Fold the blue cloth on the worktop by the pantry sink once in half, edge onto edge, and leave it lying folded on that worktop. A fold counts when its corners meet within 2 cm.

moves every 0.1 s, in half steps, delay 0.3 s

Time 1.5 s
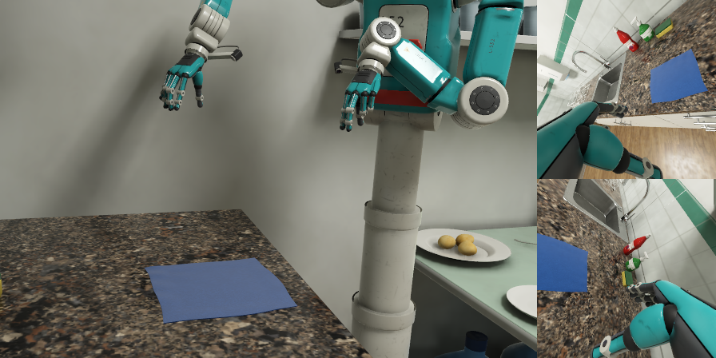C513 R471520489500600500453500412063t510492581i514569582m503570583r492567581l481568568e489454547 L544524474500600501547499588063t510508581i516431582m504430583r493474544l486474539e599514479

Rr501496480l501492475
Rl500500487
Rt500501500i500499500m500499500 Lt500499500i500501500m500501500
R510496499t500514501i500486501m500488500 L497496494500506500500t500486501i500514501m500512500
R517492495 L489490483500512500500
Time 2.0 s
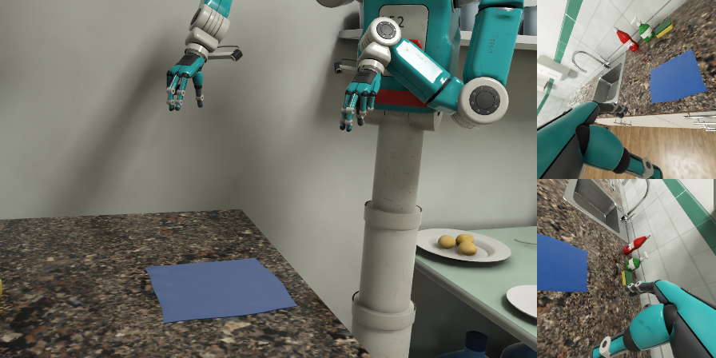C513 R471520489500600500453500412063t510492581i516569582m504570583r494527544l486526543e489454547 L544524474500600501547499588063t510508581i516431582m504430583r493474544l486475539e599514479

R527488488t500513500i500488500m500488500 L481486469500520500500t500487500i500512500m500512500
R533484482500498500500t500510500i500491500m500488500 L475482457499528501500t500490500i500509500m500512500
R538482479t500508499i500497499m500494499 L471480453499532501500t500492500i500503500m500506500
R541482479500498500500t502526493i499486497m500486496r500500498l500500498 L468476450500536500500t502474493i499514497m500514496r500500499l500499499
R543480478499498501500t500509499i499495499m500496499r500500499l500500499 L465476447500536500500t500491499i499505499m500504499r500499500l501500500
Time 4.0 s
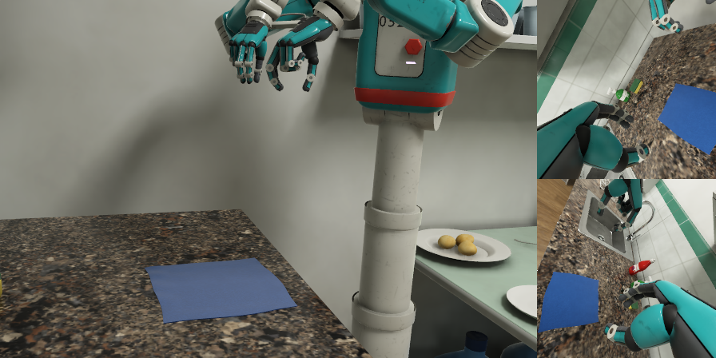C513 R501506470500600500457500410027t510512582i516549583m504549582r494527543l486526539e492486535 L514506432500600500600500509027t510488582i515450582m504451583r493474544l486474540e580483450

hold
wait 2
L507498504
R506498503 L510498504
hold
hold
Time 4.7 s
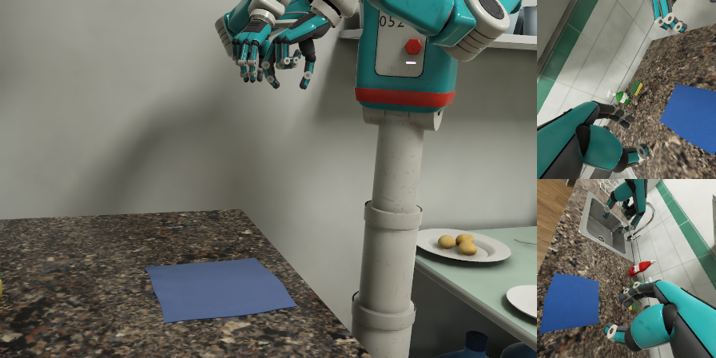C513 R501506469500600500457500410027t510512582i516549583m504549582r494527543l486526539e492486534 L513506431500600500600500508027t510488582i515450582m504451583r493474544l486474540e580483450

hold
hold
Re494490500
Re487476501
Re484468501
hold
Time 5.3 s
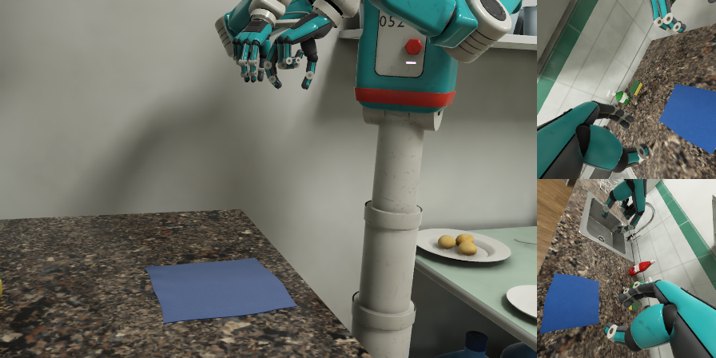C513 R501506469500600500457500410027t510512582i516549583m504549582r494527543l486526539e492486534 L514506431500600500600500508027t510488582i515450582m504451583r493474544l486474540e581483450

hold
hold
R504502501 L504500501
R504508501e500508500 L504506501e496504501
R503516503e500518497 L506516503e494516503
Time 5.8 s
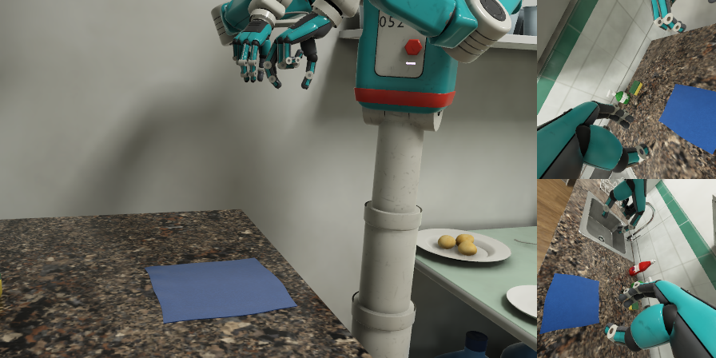C513 R501506470500600500457500410027t510512582i516549583m504549582r494527543l486526539e490481535 L514506431500600500600500508027t510488582i515450582m504451583r493474544l486474540e581483449

R503522503e500530497 L506524503e494526503
R504532501e501540496 L503532503e493534501
R504540501e501548496 L504540501e493540501
R504548501e501550499 L504548501e496544501
R504552501e503550500 L506550503e497546503
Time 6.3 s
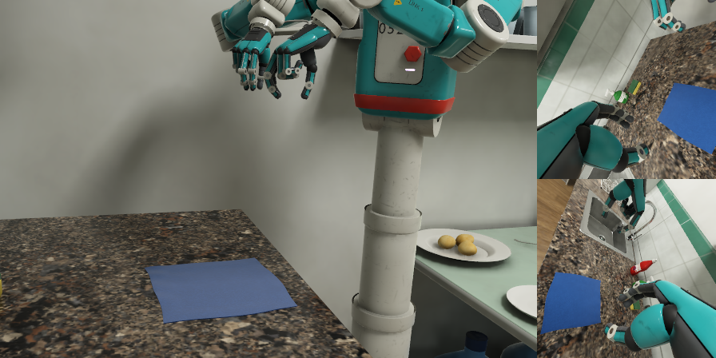C513 R501511470500600500457500410027t510512582i516549583m504549582r494527543l486526539e490486535 L514511431500600500600500508027t510488582i515450582m504451583r493474544l486474540e580489450

R504546501e501548499 L506546503e496544501
R503544503e501548499 L504544501e494542503
R503542503e501546499 L504542501e493542501
R504540501e500546497 L506540503e494540500
R504540501e500544497 L504540504e496540499
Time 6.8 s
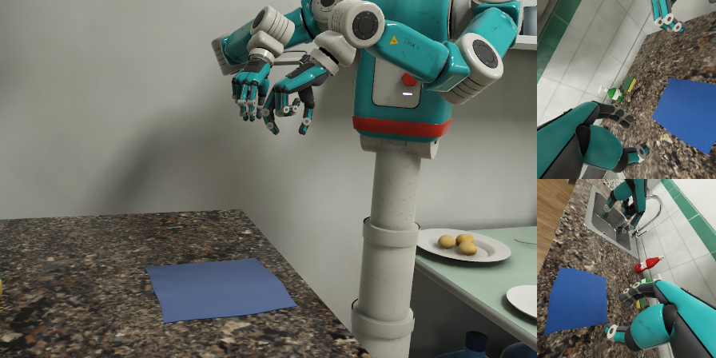C513 R501524470500600500457500410027t510512582i516549583m504549582r494527543l486526539e490499535 L514524431500600500600500508027t510488582i515450582m504451583r493474544l486474540e580501450

R504538501e500544497 L504540501e496540499
R503542503e500546497 L504542501e494542500
R503540500e500546497 L504540501e494542500
R503540500e500546497 L504538501e494540500
R504538501e500544497 L504538501e496538499
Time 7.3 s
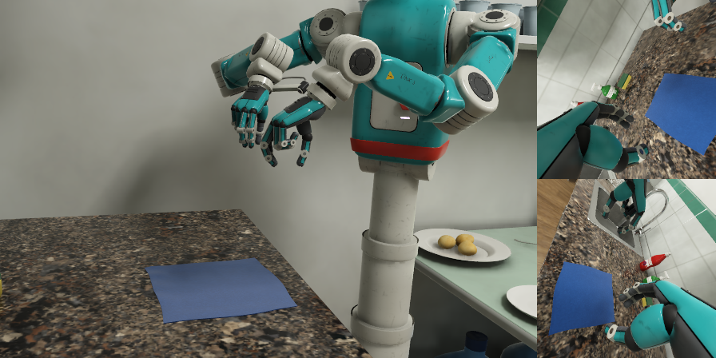C513 R501533470500600500457500410027t510512582i516549583m504549582r494527543l486526539e490507535 L514534431500600500600500508027t510488582i515450582m504451583r493474544l486474540e580510450

R503538503e500544497 L504538504e496540499
R503542503e500546497 L504542504e496542499
R503542503e500546497 L504542501e494542500
R503540500e499544496 L504540501e494540500
R503542500e500544497 L504540501e496540499
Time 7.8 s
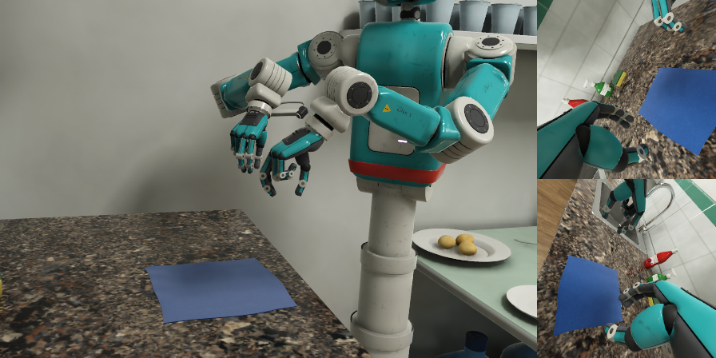C513 R501545470500600500457500410027t510512582i516549583m504549582r494527543l486526539e490521535 L514546431500600500600500508027t510488582i515450582m504451583r493474544l486474540e580524450

R504540501e500544497 L504540501e496540499
R504538501e500544497 L504538501e496540499
R503538503e500542497 L503538503e496540499
R503540503e500544497 L504540501e496542499
R503540500e499544496 L504540501e496542499
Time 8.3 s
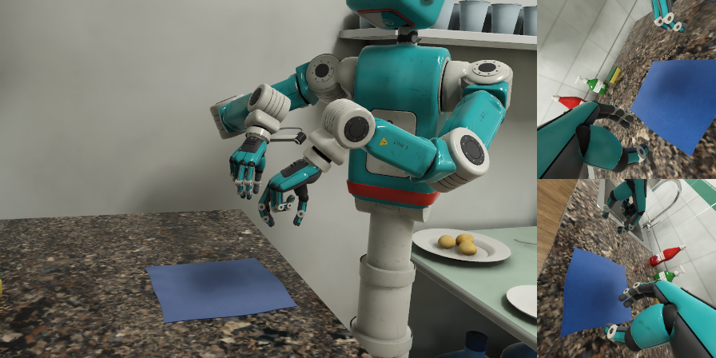C513 R501556470500600500457500410027t510512582i516549583m504549582r494527543l486526539e490532535 L514556431500600500600500508027t510488582i515450582m504451583r493474544l486474540e580536450

R503540500e499544496 L504540501e496542499
R504540501e500546497 L504540501e496542499
R503542503e500546497 L503540503e496542499
R503542503e500546497 L503540503e496542499
R501540501e500544497 L504540501e496542499
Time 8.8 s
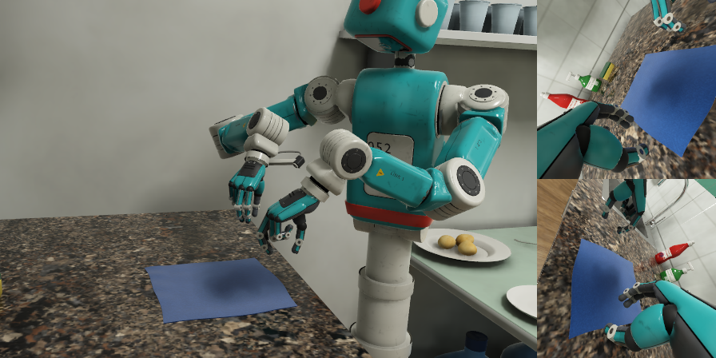C513 R501566470500600500457500410027t510512582i516549583m504549582r494527543l486526539e490541535 L514566431500600500600500508027t510488582i515450582m504451583r493474544l486474540e580545449

R503534500e499542496 L504536501e496540499
R504528501e497540494 L504528501e496536496
R503518503e497532494 L503518503e494528494
R501508501e499520496 L503508503e496514499
hold
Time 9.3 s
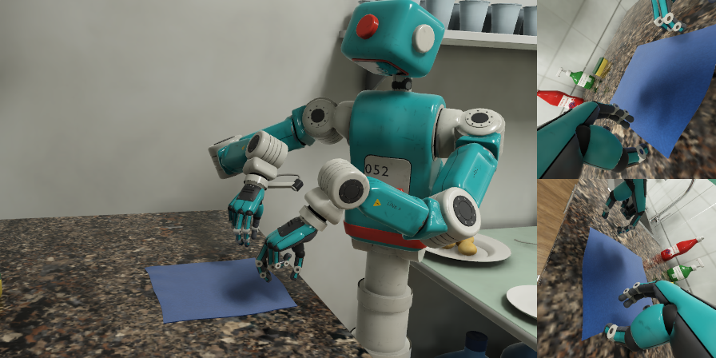C513 R501576470500600500457500410027t510512582i516549583m504549582r494527543l486526539e490552535 L514576431500600500600500508027t510488582i515450582m504451583r493474544l486474540e579556449

hold
hold
hold
R503514503 L503514503
R503526503 L503526506
R501532504499498501500 L503532506
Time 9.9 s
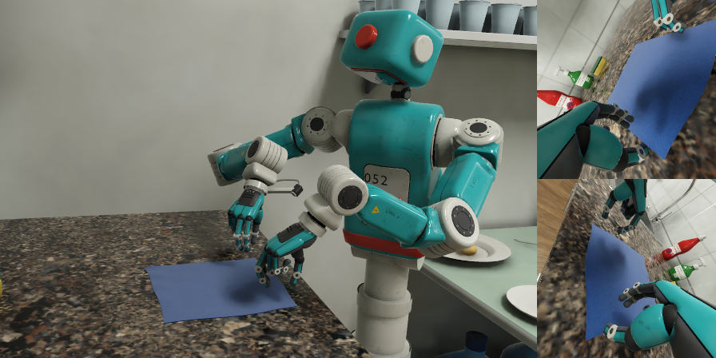C513 R501578470500600500457500410027t510512582i516549583m504549582r494527543l486526539e489556534 L514578431500600500600500508027t510488582i515450582m504451583r493474544l486474540e579560448

R501532504 L503532506
R501528504 L503528506
R503520503 L501520504
R503512503 L503512503
hold
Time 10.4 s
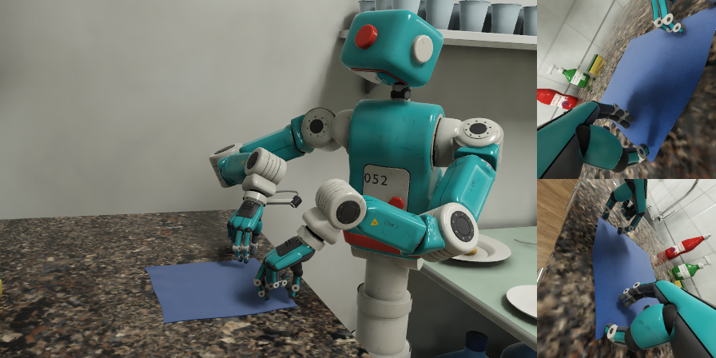C513 R501584470500600500458500409027t510512582i516549583m504549582r494527543l486526539e490557537 L514584432500600500600500508027t510488582i515450582m504451583r493474544l486474540e580563450

Li501500500
hold
Lt502501501
Rt501499501m500500501
Rt501504500i500495500m500496500 Lt501496501i500504501m500504501
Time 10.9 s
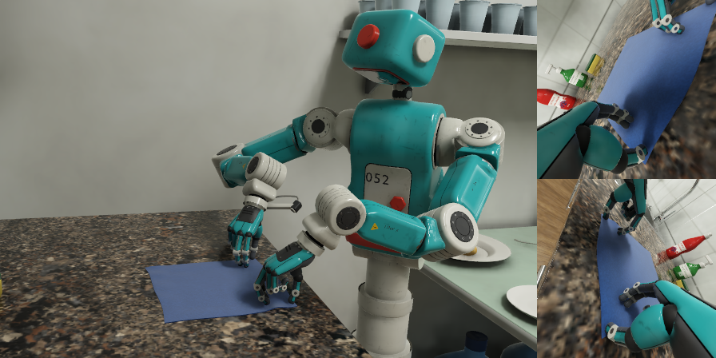C513 R501585470499600499458499409027t509513582i516550583m504550582r494527543l486526539e491558537 L514586433500600500600500508027t509487582i515450582m504451582r493474544l486474540e579563450

Lt501496500i500504500
Rm500496500 Li500505500m500505500
Ri500495500m500496500 Lt501494500i500506500m500505500
Rm500496500 Lt501495500m500505500
Rt501499500i500495500m500496500 Li500505500m500505500
Ri499495500m500495500 Lt501494500i500507500m500506500
Ri499494500 L503512500500498497500t501494500i500507500
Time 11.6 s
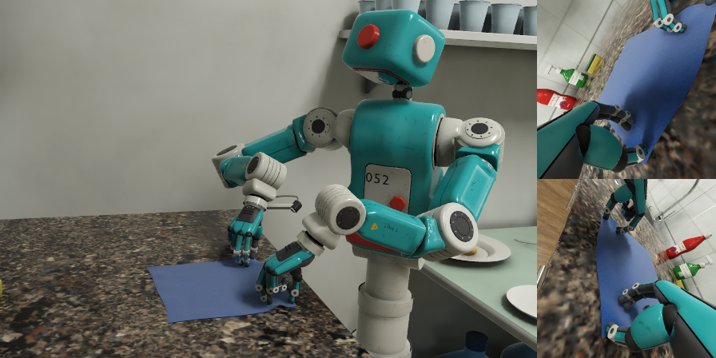C513 R501585470499600499458499409023t509513582i516547583m504547582r494527543l486526539e491558537 L514585433500600500600500508022t509487582i516455583m505455583r493474544l486474540e579563450

Ri499499500m499495500 Lt501493500i499507500m499506500
Rt501504500i499497499m499498499 Lt501492499i499507499m499507499
Rt501510498i499495498m499496498r500500499l500500499 Lt500491499i499503499m499504499
Rt502515497i499492498m499494498r500500498l501500498 Lt500494499i499505499
Rt502514497m500494498 Lt500489497i499507498m500505498r500500499l501500499
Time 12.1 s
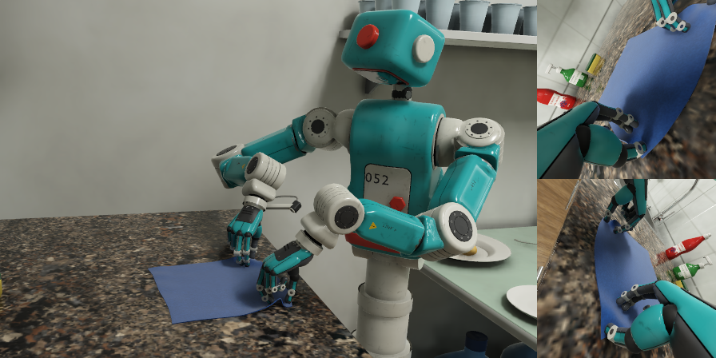C513 R501585470499600499458498409021t509512582i516543583m505544583r494527543l486526539e491558537 L513585433500600500600500508014t510484583i516461584m505459584r493474544l486474540e579563450

Rr500500498 L504512499500500500500t501484495i498509497m500507497r500500498l501500498
Rt500505499i499492498m500497499r500500498l500500498 Lt500482494i498510496m499508496
Ri499492499 Lr500500498
Rm500497500r500500498 L506510500m500503499r500500498l500500498
Rt500503499i498492499l500500498
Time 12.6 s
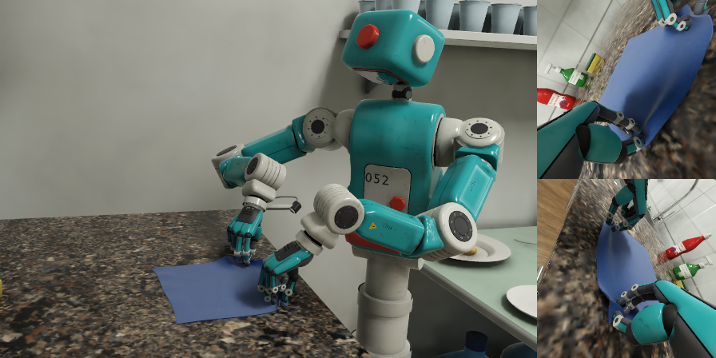C513 R501586470499600498458498409002t511527579i516541582m504537580r494527541l486526537e491558537 L513586433500600500600500508000t511473580i515468583m504465581r493474543l486474538e579563451

Rt500504499i498492498m500496499r500500498 Lt500502502i499498500m501500502r500500502l500500502
Rt500505499i498491498m500496499 Lm500502502
Rl500501499 Lt500500502
Rt500506498m500495498r500501499 Lt500499501i500498501m500503501
Rt500507497i499490497 Lt500498501i500498501m500504501
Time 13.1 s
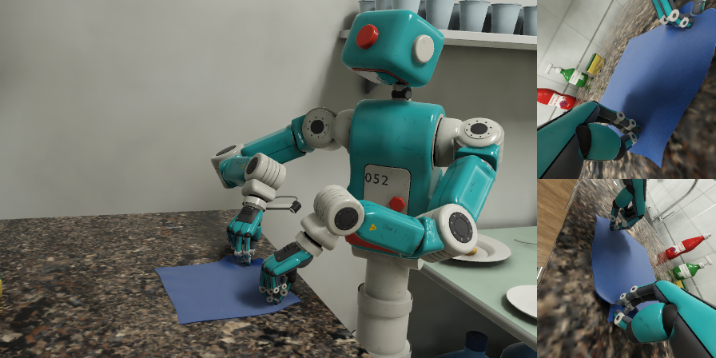C513 R501585470499600498458498409000t511528579i516539582m504536581r494527539l486526535e491557537 L513586433499600500600501508000t510471580i516469582m504467581r494474541l486474537e579563451

Rm499494498l500501500 Li500497500m500501500
Ri498490497 L506502500500502497500t499512500i500484500m500482500
Rr499501499 L507490502501506499500t499526497i500479498m500472498
Rt500508497 L506478503500512500500t499528497i500478498m499472497
L504474507500518500500t499518497i500491499m499485498
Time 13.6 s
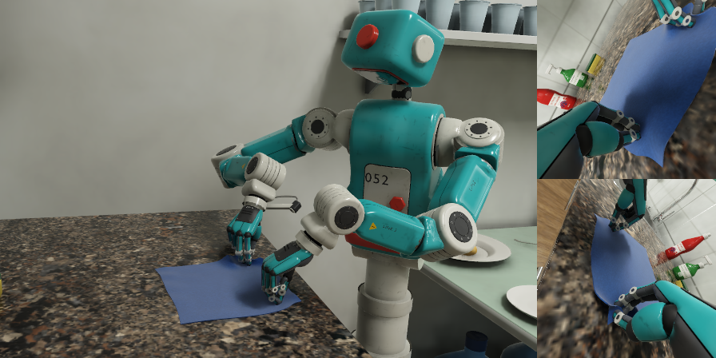C513 R501585470499600498457498410000t511527580i517536583m504535582r494527537l486527534e491557537 L513585433500600500600500508000t511471583i516464583m504469583r493474544l486474539e579563450

Rt501509497 L505480514500524500500t500503500i500500501m500500501
Ri498492497m500495498 L507488518500530500500t500497502m500505502
L508492520500532500500t500496502m500506502
L508496520500532500500
Rt501510496 L507498516500522500500
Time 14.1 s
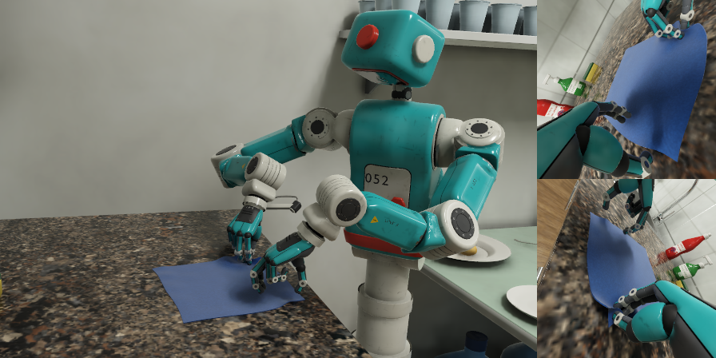C513 R501585470499600499457498410000t511526580i516535583m503534582r493528537l486527534e491557537 L514581434500600500600500495042t510495580i516444582m504441581r493474544l486474539e579561449

L503500509500510500500
L501500504
hold
hold
hold
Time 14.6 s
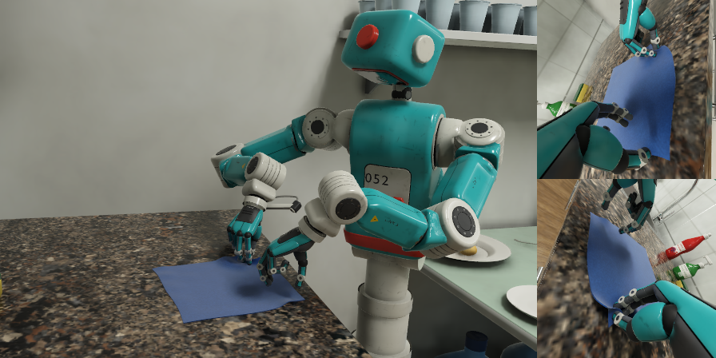C513 R501585470499600499457498410000t510526581i516535583m503534582r493528537l486527534e491557537 L515581437500600500597500474034t510491582i516447583m504447583r493474544l486474539e579561449

hold
L500500503
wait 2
L504510510501504504500
Rm501494497 L508522517503508509500
L508530514
L504530507500502503500
Ri498491496 L501520501
hold
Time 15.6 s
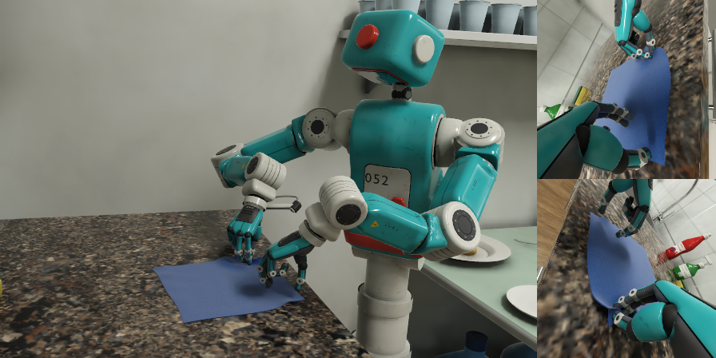C513 R501585470499600499457498410000t511526581i516535583m504534582r493528537l486527534e491557537 L516584439497600501596504471034t510491582i516447583m504447583r493474544l486474539e581564450

hold
hold
Ri497491497
hold
Lt501495501i500505500m500505500
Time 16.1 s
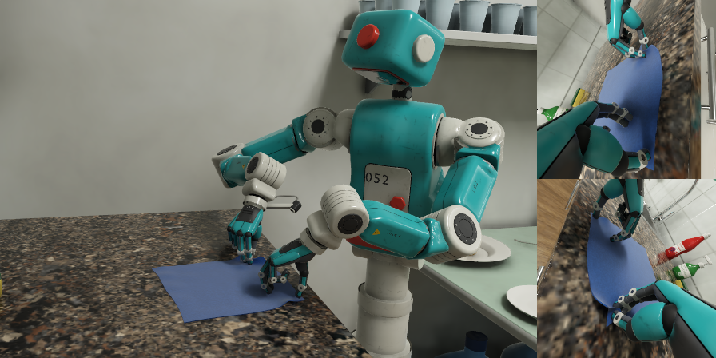C513 R501585470499600499457498410000t512526581i517535583m506534582r493528537l486527534e491557537 L516585440497600501595504470035t509492582i516447583m504447583r493474544l486474539e581564450

Rt500512496
Li500505500m500505500
Li500505500m500506500
Ri497491496m498494497 Li500505500m500505500
Lt501500500i500505500m500506500
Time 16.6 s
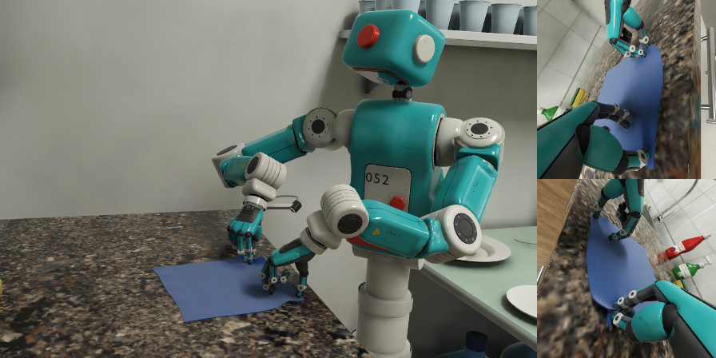C513 R501585470499600499457498410000t511525581i516535583m506533582r493528537l486527534e491557537 L516585440497600501595503470029t509491582i516451583m504452583r493474544l486474539e581564450

Li500505500m500506500
Ri498490496 Li500505500m500506500
Li500505500m500506499
Li500505500m500506500
Li500505500m500505500
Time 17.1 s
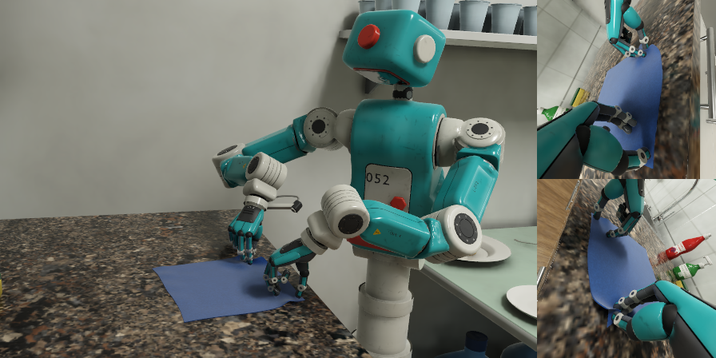C513 R501585470499600499458499409000t511526581i515535583m504533582r493528537l486527534e491558537 L516585440497600501595503470022t510491582i516459583m504460583r493474544l486474539e581564450

Li500506500m500505500
Li500506499m500505499
Li500506499m500505500
Lt500497500m500503499
Lt501491499i499502499m500502498
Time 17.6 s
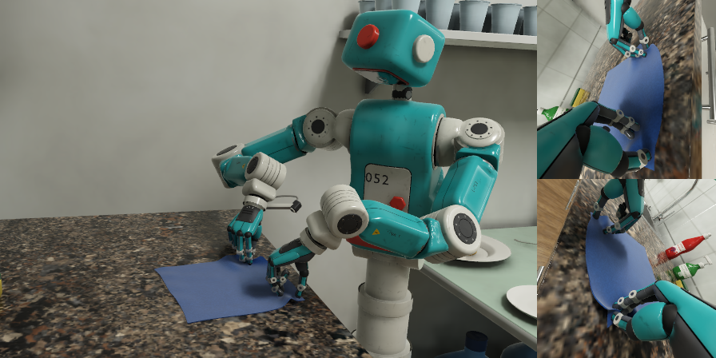C513 R501585470499600499457499409000t511525581i516534583m504533582r493528537l486527534e491558537 L516585440496600501595504470015t510492582i516466583m504467583r493474544l486474539e581564450

Lt501484498i498505498m500505497r500500498l500500498
Lt502481497i497505498m499507496
hold
Lt501488498i498504498m498507497r500500498l501500498
hold
Li499505497m498506498r500500498
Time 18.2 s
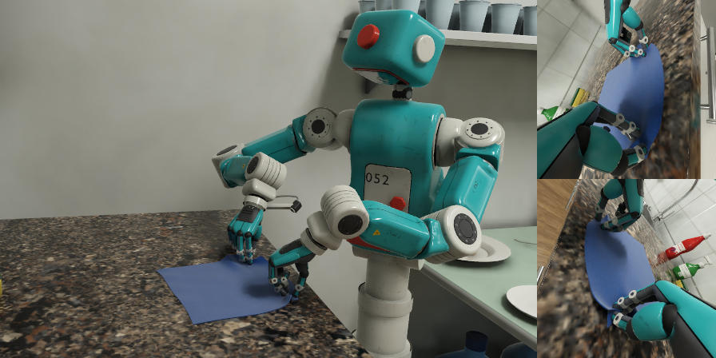C513 R501585470499600499457499409000t511525581i516534583m504533582r493528537l486527534e491557537 L516586440496600501595504470000t510480580i514473581m504471581r494474542l486474538e581564450

Lt501491498r500500498l500500498
Li498504498
L504508499r500500498
L504496499t501491497r500499499l500499499
L501482499t501491497r500499499
L501466499t502491497m499505497
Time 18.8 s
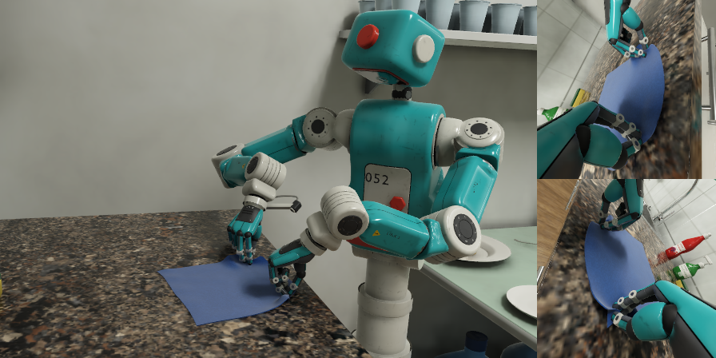C513 R501585470499600499458499409000t511525581i516534583m504533582r493528537l486527534e491558537 L516586440496600501595504470000t510478580i515473581m504473581r494474539l486474535e581564450

L501460501
L503472503r500499499
hold
hold
Li498503498m500499498
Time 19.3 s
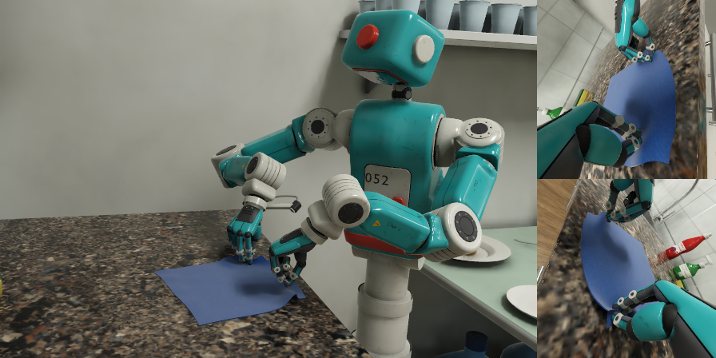C513 R501585470499600499458499409000t511525581i516534583m504533582r493528537l486527534e491557537 L516579439496600501595504470000t510476580i515473581m503475581r494473538l486473534e580562449

Li498502499r499499500
L503500500500496500500t501494498i499500500m500497500
L503500500501486501500t500502500i501492502m501489502r500501502l500500501
L504502499501476501500t500511502i502483502m501479503r500502505l500501504
L504502499500470500500t500514502i502481501r500501504l500501503
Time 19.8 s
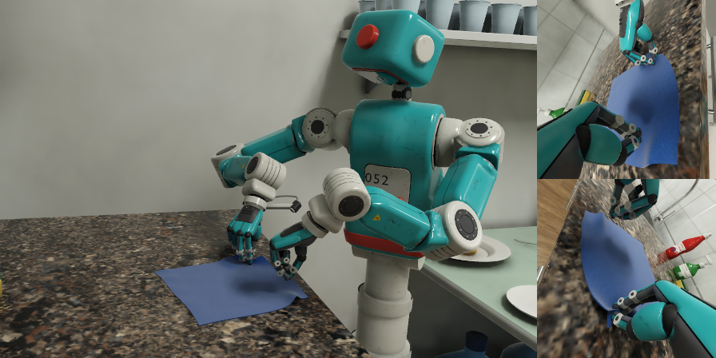C513 R501585470499600499457499409000t511525581i516534583m504533582r493528537l486527534e491557537 L516579440496600501596504471000t510475580i515472581m503474580r493472537l486473534e580562449

L504502499499466501500i500483500m500484501e516508496
L506504497499464501500r500500501l500500501
L506504497500462500500t500503500r500500501l500500501
L506504497500462500500
L506502500500464500500r500500501l500500501
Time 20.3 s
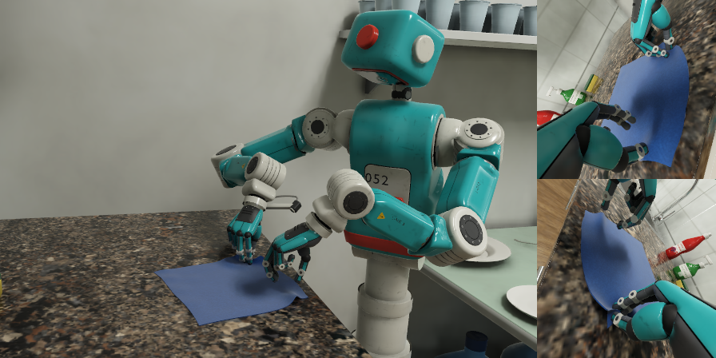C513 R501585470499600499457499410000t511525581i516534583m504533582r493528537l486527534e491557537 L517580439495600500600505498028t510488582i516450583m504450583r493473541l486474537e584565449

L507502499500468500500r500500501
L504508499500476500500r500500501
L503518500
L501524501l501500501
L501524501
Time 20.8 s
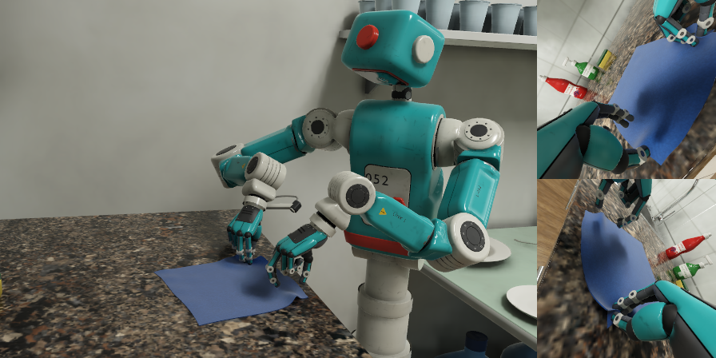C513 R501585470499600499457499410000t511525581i516534583m504533582r493528537l486527534e491557537 L518581438496600499596504528031t510489582i516449583m504449583r493473543l485474539e585568451

L501520501
L501514501
L501512501
hold
hold
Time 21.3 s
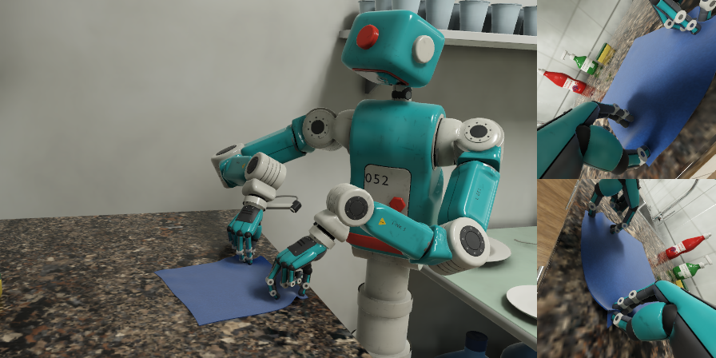C513 R501585470499600499457499410000t511525581i516534583m504533582r493528537l486527534e491557537 L518585438496600499596504529030t510489582i516449583m504449583r493473543l486474539e585569452

Lt500496501i500507500m500505500
hold
Li500507499m500505500
Li500508499m500505500
Lt500495500m500505500
Lt501500500m500505500
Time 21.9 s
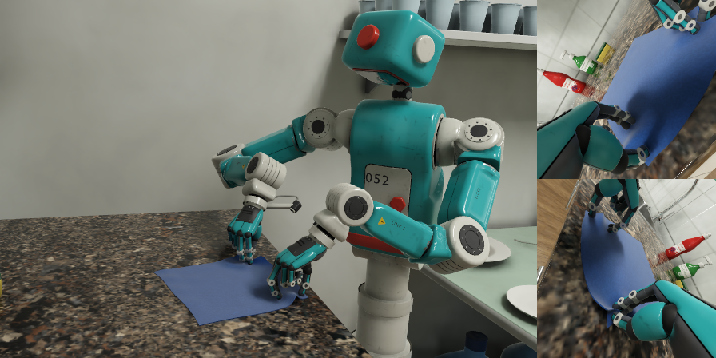C513 R501585470499600499457498409000t511525581i516534583m504533582r493528537l486527534e491558537 L518585438496600499596504529025t509489582i516455583m504453583r493473543l486474539e585569452

Li500504500m500505500
Li500504500m500505500
Li500504500m500505500
Li500505500m500505500
Li500505500m500505500
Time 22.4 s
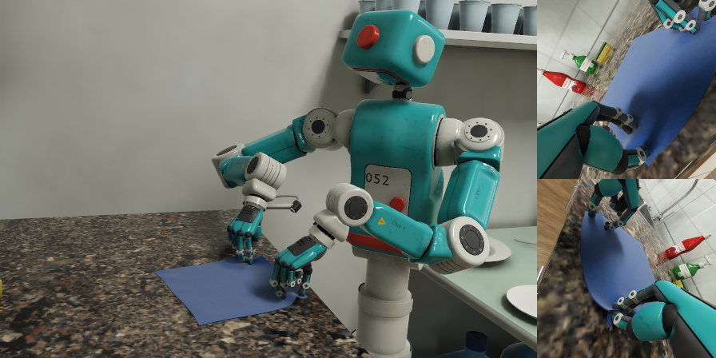C513 R501585470499600499457499409000t511525581i516534583m504533582r493528537l486527534e491558537 L518585438496600499596504529018t510489582i516463583m504460583r493473543l486474539e585569452

Li500505499m500506500
Li499505498m500506499
L503512500m500505500
Lt500494500m500501499
Lt501489499i498504498m500502498r500500499l500500499
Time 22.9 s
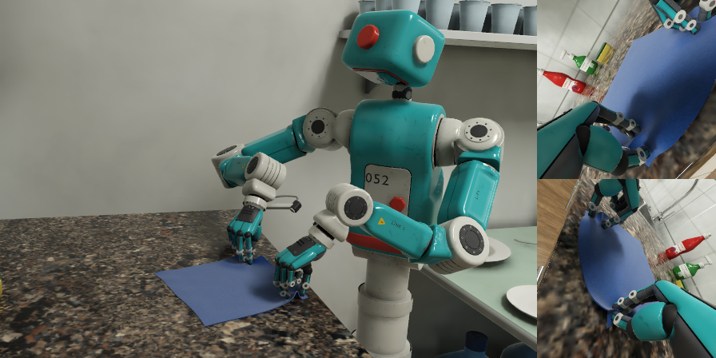C513 R501585470499600499458499409000t511525581i516534583m504533582r493528537l486527534e491558537 L518585438496600499596504529012t510490582i516469582m504468583r493473543l486474539e585569452

Lt501483497i497506497m499504496r500500498l500500498
Lt501483497i497507497m499505497
Lr500500498
Lr500500498l500500498
Lt501485496i497506497m501505498
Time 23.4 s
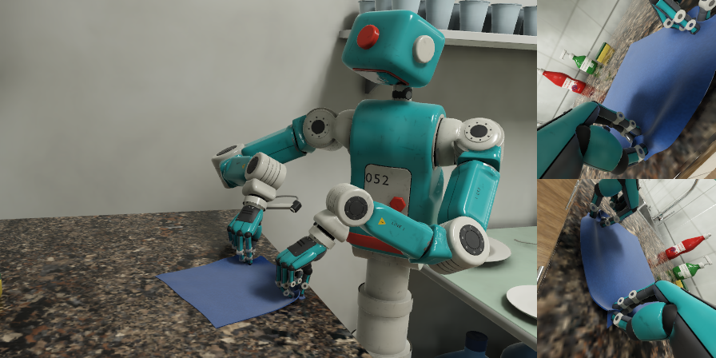C513 R501585470499600499458499409000t511525581i516534583m504533582r493528537l486527534e491558537 L518585438496600499596504529004t510485581i515471581m503472580r493473542l486474538e585569452

Lt501484496r500500498
Ll500500498
Lm500505498r500500498
hold
Ll500499499
Lt501484496r500499499
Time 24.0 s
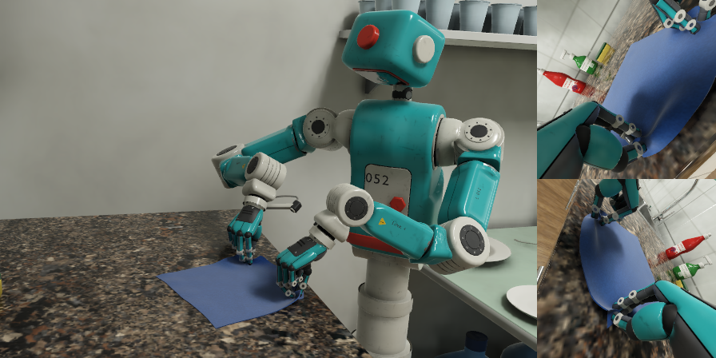C513 R501585470499600499458499409000t511525581i516534583m504533582r493528537l486527534e491558537 L518585438496600499596504529002t510484582i515472581m503472581r493473539l486474535e585569452

Lm499505498
hold
Lr500499499
Lm499505498
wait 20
R500496503504492493500 L501498501
R500476503506482489500 L503476503501498499500
R497438503506478486500 L504438504t500485496e493466476
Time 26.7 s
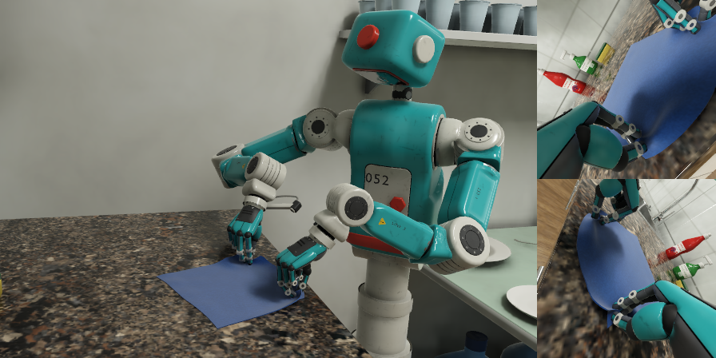C513 R501585470499600499458499409000t511525581i516534583m504533582r493528537l486527534e491558537 L518585438496600499596504528001t510485582i514473581m504474581r493472537l485473534e585569452

R501406504506478486500m499494497 L507406507500498500500e488446464
R501392504504478487500t501513495 L511390509e484432463
R499390504504478487500 L510388510501500499500t500485495e484418463
R496390504506478486500 L508390509e489406463
R504394507506476486500 L514396509500498497500e499402467
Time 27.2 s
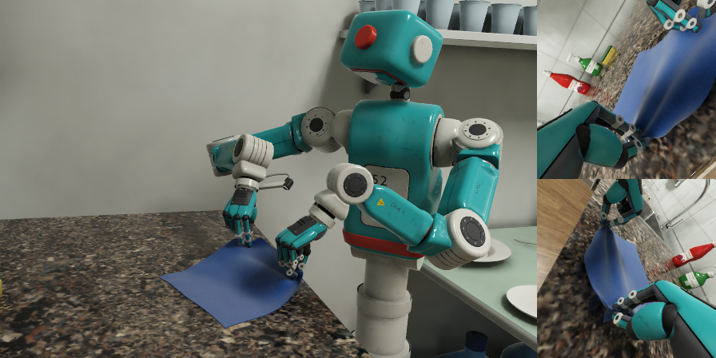C513 R500572470509599504472507404000t511525582i516534583m504533582r493528537l486527534e487549535 L518572438497600499595503530000t511482582i515473581m503475581r493472537l485473534e583560446

R535416525506476486500e491472465 L539416526500498497500e520418472
R555446536506480489500e494472491 L559446538e536452476
R517494512506498494500 L520494512501500499500e513486493
R461536474506516500500 L461536474
R424560451504522504500 L424560451500500503500
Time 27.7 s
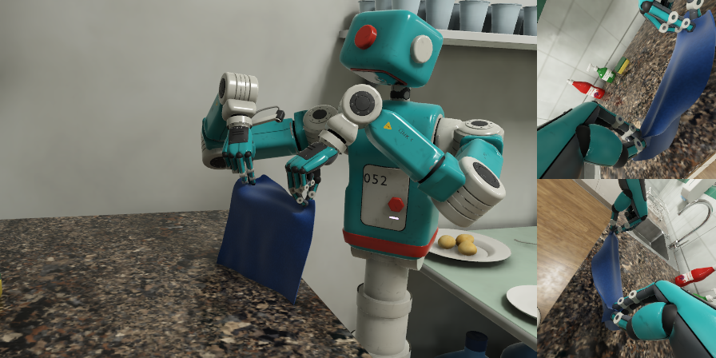C513 R503547474520597512494514401000t511526582i516534583m504532582r493528537l486527534e484542527 L523547442499600499595501530000t511482582i515473581m503475581r493472537l485473534e586539438

R417564447501520507500 L419564445497500508500
R419562448496512513500 L421562448494500517500
R424560451490506518500 L427560451491500525500
R433556457487502521500 L434556455488500531500
R442548464487500521500 L445550461488500531500e470512524
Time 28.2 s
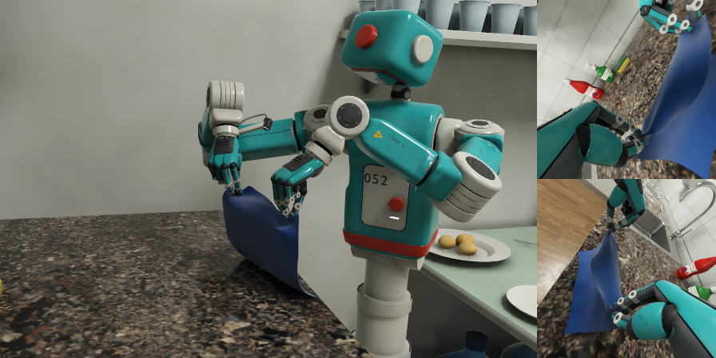C513 R491557465520597513482516403000t511526582i516534583m504532582r493528537l486527534e485546524 L510557434496600500595504531000t511482582i515473581m503475581r493472537l485473534e578543442

R457536473487500521500 L461538471488500531500e483506514
R472524480488500520500 L475526480490500530500e491508508
R487512490493500513500 L492512491493500518500
L500504500497500508500
hold
